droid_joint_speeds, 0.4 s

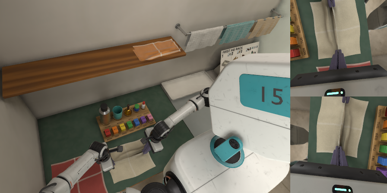R joints 69 9 -106 101 -118 65 15, 319 73 784, 2 21 -98, 100 -9 0, 2. L joints 78 68 -115 116 -102 51 -46, 336 270 785, -2 -21 -98, -100 9 0, 2. Torso joints 405. Base. Camera 39 354 1792, 50 -37 -79, -47 -88 12

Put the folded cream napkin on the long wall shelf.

[0.02, 0.00, 0.02, 0.02, 0.03, 0.03, 0.00, 0.99, 0.03, 0.03, 0.02, 0.03, 0.03, 0.05, -0.01, 1.00, 0.000, 0.000, 0.000, 0.000]
